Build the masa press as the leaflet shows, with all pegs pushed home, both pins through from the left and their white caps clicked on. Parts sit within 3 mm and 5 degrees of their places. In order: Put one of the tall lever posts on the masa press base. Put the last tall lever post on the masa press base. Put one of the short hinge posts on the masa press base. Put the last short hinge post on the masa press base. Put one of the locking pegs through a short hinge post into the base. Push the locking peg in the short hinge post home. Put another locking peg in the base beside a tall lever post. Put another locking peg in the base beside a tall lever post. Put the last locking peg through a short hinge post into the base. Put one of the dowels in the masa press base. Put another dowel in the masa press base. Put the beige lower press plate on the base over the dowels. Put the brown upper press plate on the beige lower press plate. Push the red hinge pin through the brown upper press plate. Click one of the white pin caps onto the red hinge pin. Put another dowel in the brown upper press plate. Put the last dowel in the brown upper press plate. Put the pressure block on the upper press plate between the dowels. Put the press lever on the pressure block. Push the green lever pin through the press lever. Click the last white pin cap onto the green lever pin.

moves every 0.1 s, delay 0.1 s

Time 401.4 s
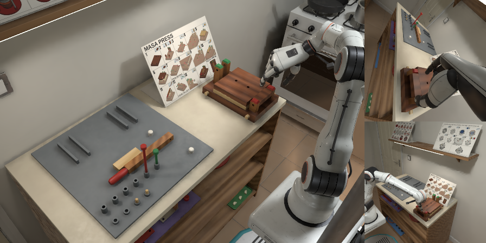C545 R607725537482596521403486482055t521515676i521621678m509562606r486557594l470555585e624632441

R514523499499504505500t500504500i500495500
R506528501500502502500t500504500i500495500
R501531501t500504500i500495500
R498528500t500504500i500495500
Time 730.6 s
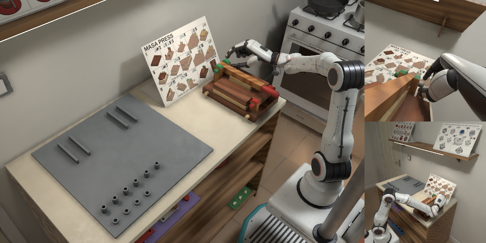C545 R564731591425562523452425545022t521536677i521597678m509562606r486557594l470555584e641668476

R514486498501498498500t500483500i500517500
R511484498503495496500t500483500i500517500
R504485498506491494500t500482500i500517500
R500486499507489493500t500482500i500517500
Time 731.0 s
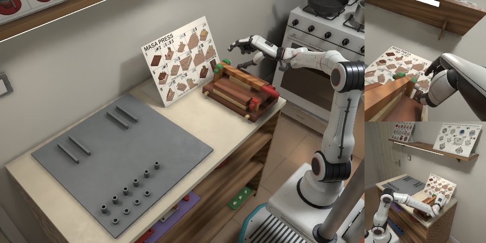C545 R568725590427565521444426538055t521514677i521619678m509562606r486557594l470555584e643667475

R497487498507488492500t500482500i500517500
R496488497508488492500t500483500i500517500
R495491496508488492500t500488500i500513500
R495494496507489492500t500492499i500507499
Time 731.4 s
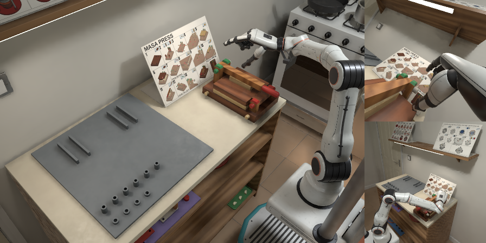C545 R567721589432572517431430518090t521491677i521643678m509562606r486557594l470555584e642669479

R495495495507489492500
R495495495508488492500
R495496495508488492500
R495497495507489492500
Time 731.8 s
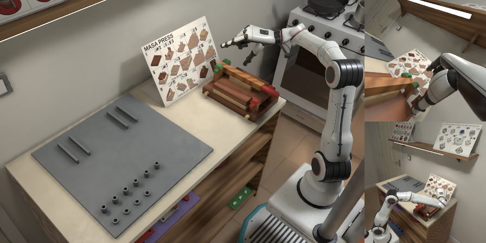C545 R565720587439578515421439497092t521488676i521641679m509562606r486557594l470555584e641671484

R494496495507489492500
R494496495507488492500
R494497494507488493500
R494497494507489493500
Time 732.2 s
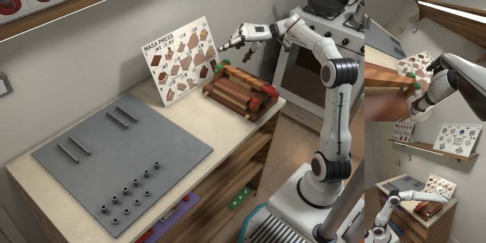C545 R563719585447583514416450477092t521488676i521641679m509562606r486557594l470555584e639673488

R494497494507489492500
R494497494508488491500
R493497494508488492500
R494497494507489492500
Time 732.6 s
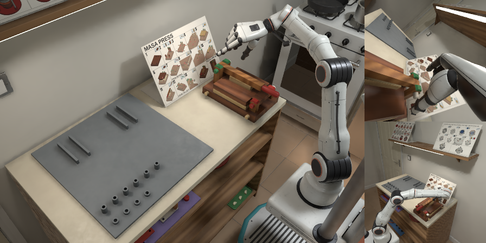C545 R560718583454588516417465457092t521488676i521641679m509562606r486557594l470555584e636675491

R494498493507488492500
R494499493507488492500
R494502493507489492500
R494504493507489492500
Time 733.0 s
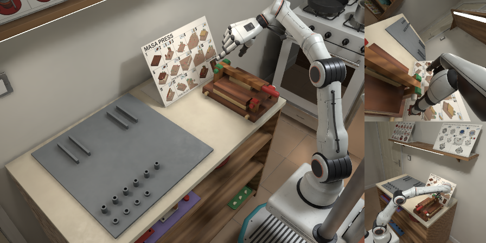C545 R558719581462591519422481440092t521488676i521641679m509562606r486557594l470555584e632678494

R493505493507489492500
R493509495506490492500
R493512497505492494500
R494514500503495496500
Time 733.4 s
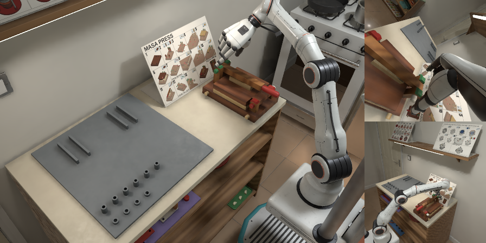C545 R555723580469592523431495428092t521488676i521641679m509562606r486557594l470555584e628680496

R496514502
R497510502
R499504500
hold
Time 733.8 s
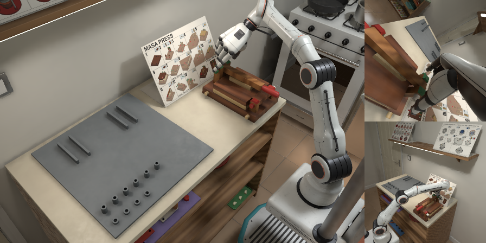C545 R554727581470593524432497427092t521488676i521641679m509562606r486557594l470555584e626681498

hold
hold
R500501500
R499504500500499501500
R498507501
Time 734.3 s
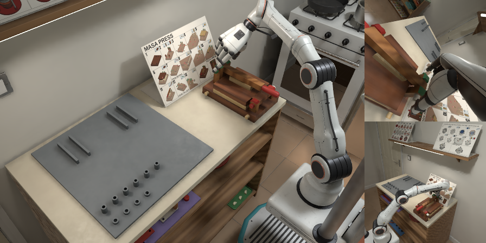C545 R554728581470592524432497427092t521488676i521641679m509562606r486557594l470555584e626681498

R498507501499499501500
R498506501
R498505501
R499503500500500501500
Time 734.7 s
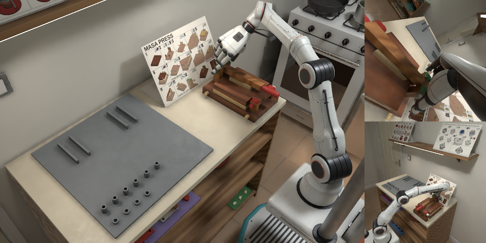C545 R552731582469592522433495426092t521488676i521641679m509562606r486557594l470555584e626683499

R499502499
hold
hold
hold
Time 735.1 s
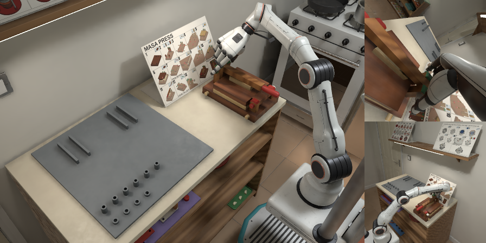C545 R552732582468592522433495426092t521488676i521641679m509562606r486557594l470555584e626683499

Rt500506500i500498499
Rt500512500i500492499
Rt500512500i500492499
Rt500511500
Rt500503501i500504500
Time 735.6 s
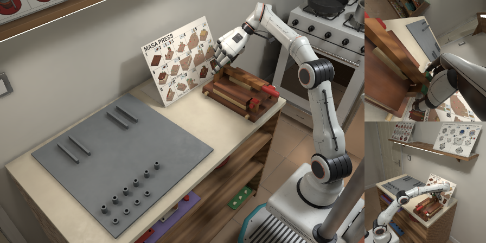C545 R552732582468592522433495426078t521498676i521633678m509562606r486557594l470555584e626683499

Rt500511502i500493503m500500497r500501497l500501498
Rt501522501i501478503m500499495r500500496l500500496
Rt501532500i501470502r500500496l501500496
Rm500500495r500500496l501501496
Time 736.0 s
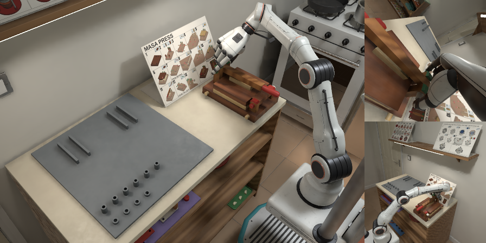C545 R552732582468592522433495426074t521501677i521632680m509562602r486557590l470556581e626682499

Rt501533500i501472501m500500495r500501496l501501496
Rm500500496r500501496
Rm500500496r500501496l500501497
Rt502532500m500500496r500501496l500501497
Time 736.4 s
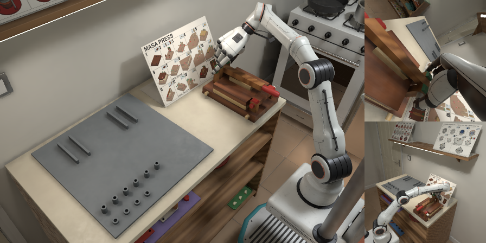C545 R552732582468592522433495426073t521502677i521632680m509561596r486558585l470557577e626682499

Rm500500496r500501496l500501497
Rm500501496r500501497l500501497
Rr499502498
Rm500502498r499502498l500501499
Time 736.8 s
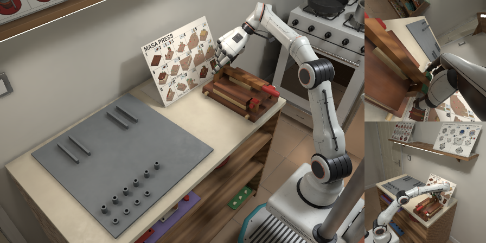C545 R552732582468592522433495426074t521502677i521632680m509562591r486559581l469558573e626682499

hold
Rm500501499r500502499
hold
hold
hold
Ri501473501
hold
hold
Rt502533499
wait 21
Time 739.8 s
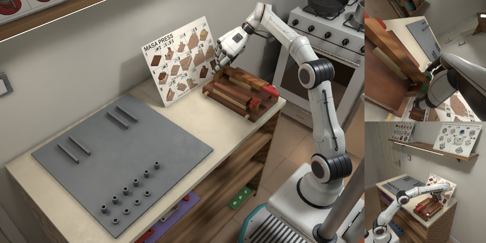C545 R552732582468592522433495426074t521502677i521632679m509564589r486561580l469559572e626682499

Ri502473501
hold
hold
hold
hold
hold
hold
hold
hold
hold
hold
hold
hold
hold
hold
Ri501473501
hold
hold
hold
hold
hold
hold
hold
hold
hold
hold
hold
Rt503532500
hold
hold
hold
hold
hold
hold
hold
hold
hold
hold
hold
hold
hold
hold
Rt502533499
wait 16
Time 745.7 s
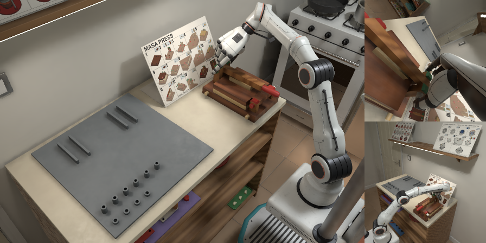C545 R552732582468592522433495426074t521502677i522632679m509564589r486561580l469559572e626682499

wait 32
Ri500474501
hold
hold
hold
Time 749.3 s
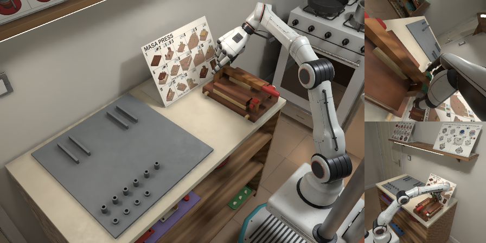C545 R552732582468592522433495426074t521502677i521632679m509564589r486561580l469559572e626682499

hold
Ri502473501
hold
hold
hold
hold
hold
hold
hold
hold
Rt501533499
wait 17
Ri502474501
R501499499
R501499500
R501499500i501473501
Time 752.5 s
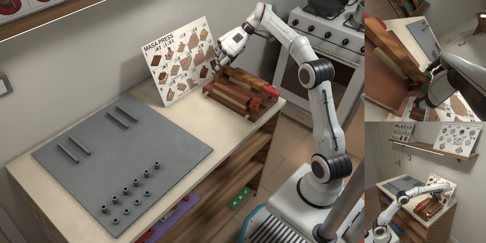C545 R552732582468592522433495426074t521503677i522633679m509564589r486561580l469559572e626683499

R502499500
R502499500
Rt502531499
R501499500
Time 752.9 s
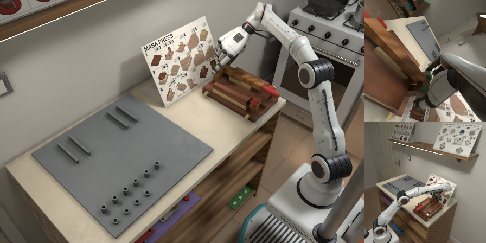C545 R552732582468592522433495426074t521503677i521633679m509564589r486561580l469559572e626683500

hold
hold
hold
hold
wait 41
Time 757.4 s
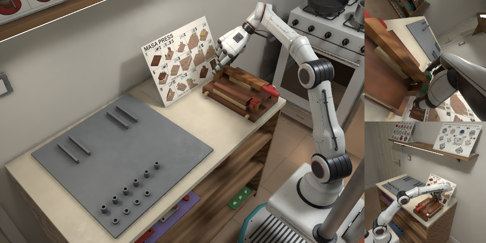C545 R552732582468592522433495426074t521503677i521633679m509564589r486561580l469559572e626683500

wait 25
Rt501524501i500479502
Rt500508501i500493501
Rt500499500i500501500
Rt500499500
Rt500499500i500501500
Rt500498500i500502500
Rt500493500i500503501m500499502r500499502l500499502
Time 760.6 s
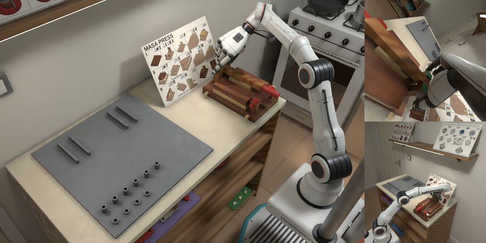C545 R552732582468592522433495426079t521500677i521636679m509564589r486561580l469559572e626683500

Rt500489500i500509499m500499508r500500505
Ri500507499m500497511r500497508l501497507
Ri500503499m500498510r500499504l501498504
Ri500499500m500500507r500496506l501497505
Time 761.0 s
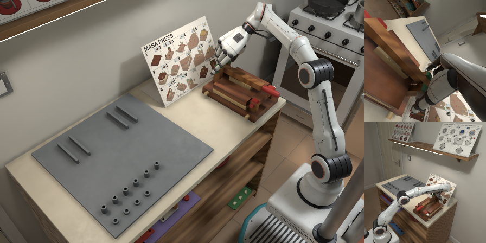C545 R552732582468592522433495426091t521489677i521643678m509561600r486559587l469556578e626683500

R500498499i500501500m500501505r500497505l501498504
R501497498
R502495497r500500503l501500502
R503492496r500501502l500501502
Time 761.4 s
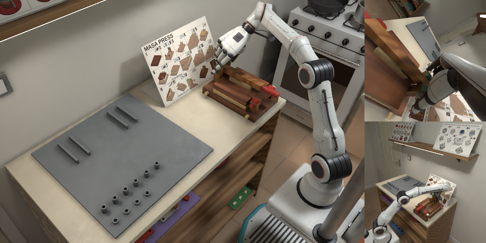C545 R553731582468592522433495426091t521489677i521642678m509562605r486556592l470554582e626683499

R504487496r500501502
R505484496l500501502
R506482495
R506482495
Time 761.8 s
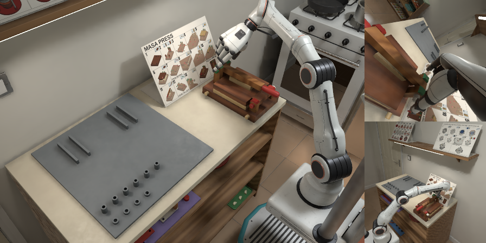C545 R554725580468592522433495426091t521489677i521642678m509562605r486557594l470555584e627681498

R506484496
R505488497
R503493498
hold
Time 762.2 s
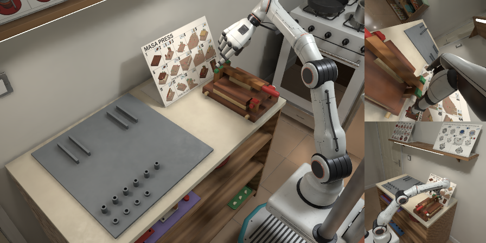C545 R556720579468592522433495426091t521489677i521642678m509562605r486557594l470555585e628681497

hold
hold
hold
R501499499498502501500t500505500i500496500
R503498501497504503500t500510500i500491500
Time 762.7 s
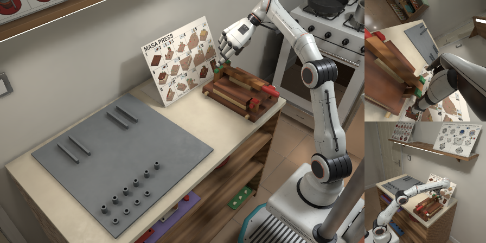C545 R556720579468592522433494426091t521489677i521642678m509562605r486557594l470555585e628681498

R504497503496507504500t500511500i500491500
R505496504494510505500t500510499i500495498
R506496505493512506500t500511500i500494499
R507496505493512507500t500511500i500491500
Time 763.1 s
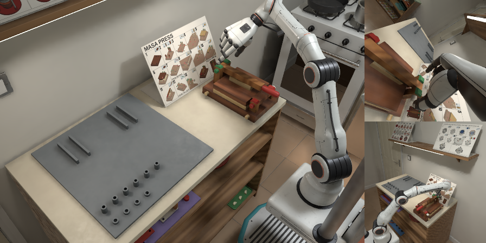C545 R558719581465592518425484436071t521504677i521630678m509562605r486557594l470555585e631679497

R506496505493512507500t500512500i500489500
R507496505493513507500t500510500i500489500
R507496505492513507500t500510500i500490500
R507498504492512507500t500509500i500488500
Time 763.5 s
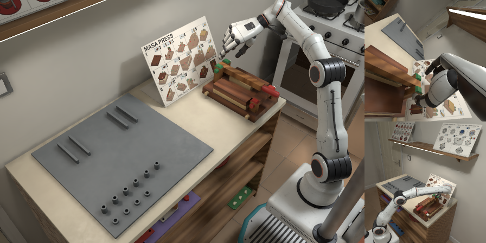C545 R560718583459590515417470453050t521518677i521617678m509562605r486557594l470555585e635677494

R506500503493512507500t500509500i500488500
R507501502493513507500t500509500i500487500
R507501502493513507500t500509500i500488500
R508502503493513507500t500510500i500494500
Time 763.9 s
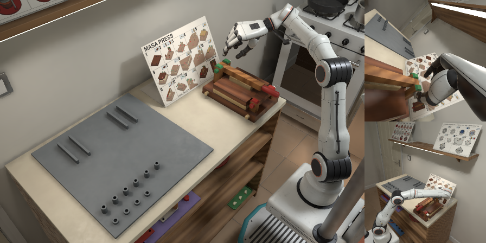C545 R562718585453587512414457474031t521529677i521601678m509562605r486557594l470555585e638674489

R507502503493513507500t500502499i500495499
R507502502493513506500t501511498i502486497m500500497r500500497l500500498
R507501502493513506500t500503500i500498500m499500501r499500500l501500500
R506501503493512507500t500506499i500495499m499500500r500500499l500500499
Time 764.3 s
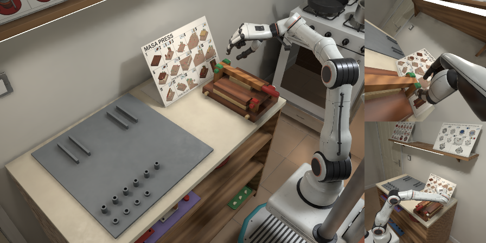C545 R565719586447584511416447496015t522539676i523589677m509562603r486557592l470555584e640671484

R507501503493512507500t500498501i499506501m500500502r500500502l500500501
R507502502493513506500m500500501r500500501
R506502501493513506500t500497501
R506502502493513506500
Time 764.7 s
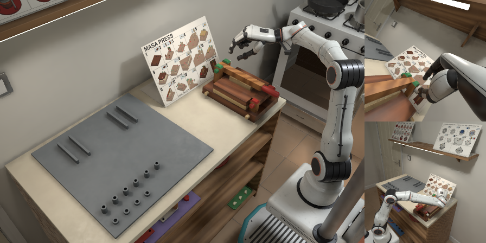C545 R567720588441580512423439518018t522539676i522594678m509562606r486557594l470555584e642668478

R505505502493513506500
R503507501493512506500
R501511501492512506500
R499512502493512506500
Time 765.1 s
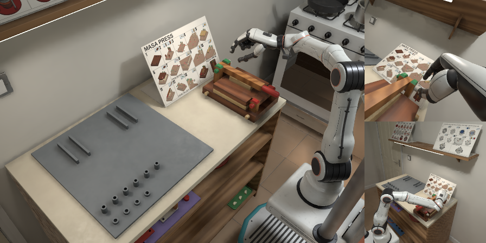C545 R569723589436575514434436540019t521538677i522594678m509562606r486557594l470555584e643667473

R495514502495510505500
R491514501497506503500
R489511500499503501500
R490508500
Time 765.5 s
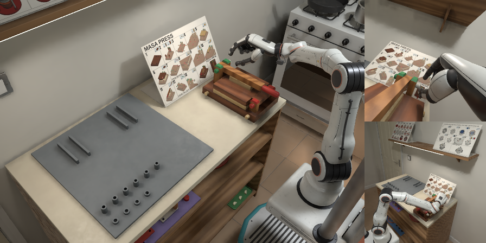C545 R566729590433572517444436552019t521538677i522594678m509562606r486557594l470555584e642667473

R494504499
hold
hold
hold
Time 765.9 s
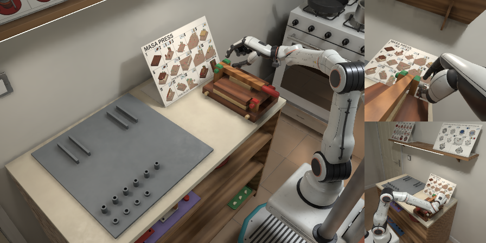C545 R563730590433572517444435552019t521538677i522594678m509562606r486557594l470555584e641667473

R499501500
R498502501
R498503501
R498503501
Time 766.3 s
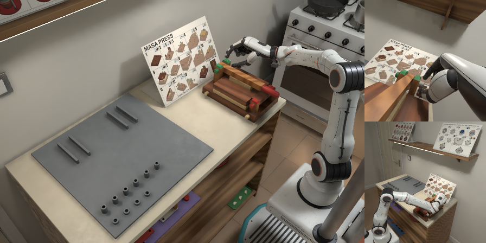C545 R563731591433572517444436552019t521538677i522594678m509562606r486557594l470555584e641667474

R498503500
R499502500
hold
hold
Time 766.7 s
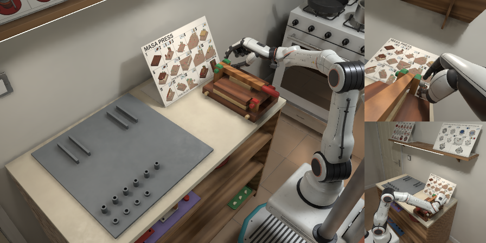C545 R562733591433572517444435552019t521538677i522594678m509562606r486557594l470555584e641667475

hold
Rt500506500i500496500
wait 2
Rt500504500i500496500
Rt500504500i500496500
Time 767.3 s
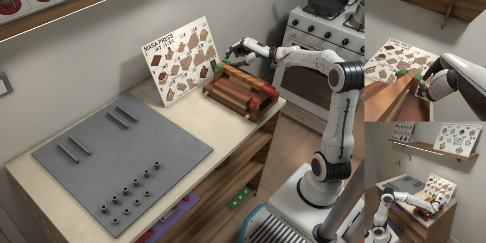C545 R562733591433572517444435552011t522544677i522591678m509562606r486557594l470555584e641667475

Rt500504500i500496500
Rt500504500i500496500
Rt500501500i500499500
Rt500506498i500494498m500500498r500500498l501500499
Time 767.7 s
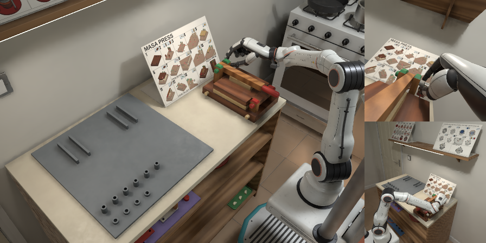C545 R562733591433572517444435552006t522547677i522587678m509562606r486557594l470555584e641667475

Rt501511496i502489496m500499495r500500496l501500496
Rt501515495i502486495r500500496
Rm500500495r500500496l501501496
Rm500500495r500500496l501501496
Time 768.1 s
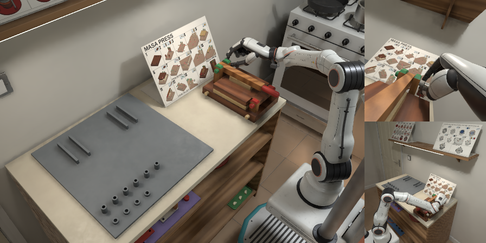C545 R562733591433572517444435552004t522548676i523585677m509561601r486557590l470556581e641667475

Rr500501496
Rm500500496r500501496l500501497
Rm500500496r500501496l500501497
hold
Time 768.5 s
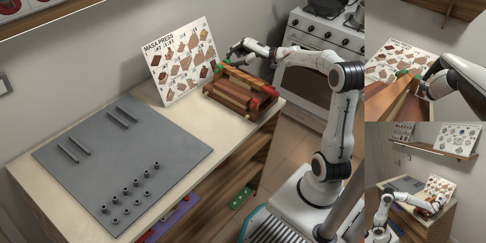C545 R562733591433572517444435552004t522548676i522585677m509562596r486558585l470557576e641667475

Rm500500496r500501496l500501497
hold
Ri502487496m500501497r500502498l500501498
R501499500
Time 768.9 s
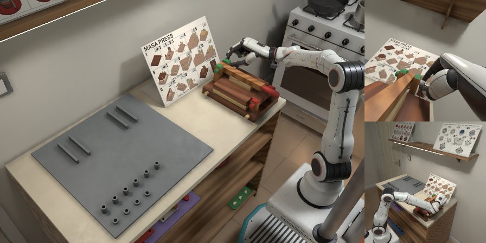C545 R562733591433572517444435552004t522548676i522585677m509562591r486558581l469558573e641667475

R501499501m500502498r499502499l500501499
R502499501
hold
R502499500
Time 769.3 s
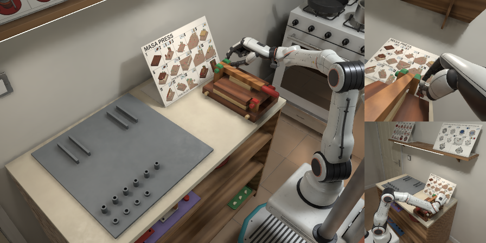C545 R562733592433572517444435552005t522548676i522585677m509564589r486560580l469560572e641667475

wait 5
R501499500
R501499501
R502499501
hold
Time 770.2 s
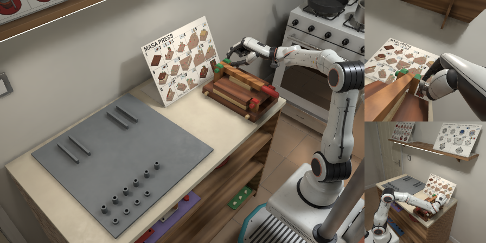C545 R562733592433572517444435552005t522548676i523585677m509564589r486560580l469560572e641667476

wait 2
R501499500
R500499499
R499499498
R498499497
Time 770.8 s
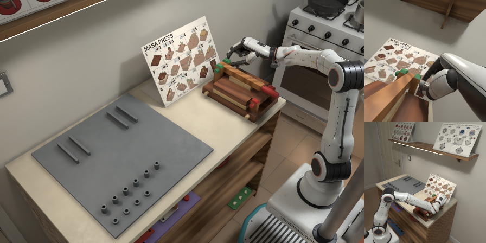C545 R562733592433572517444435552005t522548676i523585677m509564589r486560580l469560572e641667475

R498498496
hold
R499499498
hold
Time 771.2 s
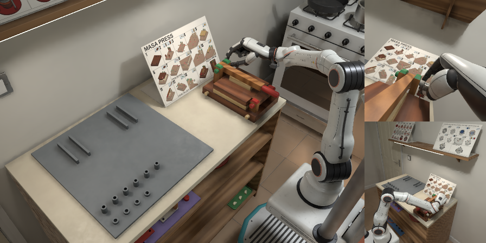C545 R562732591433572518444435552005t522548676i522585677m509564589r486560580l469560572e641667474

R500499498
hold
R501499499
R501499501
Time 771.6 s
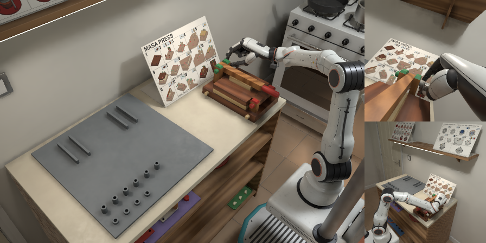C545 R562732591433572517444435552005t521548676i522586677m509564589r486560580l469560572e641667474

hold
R501499500
hold
hold
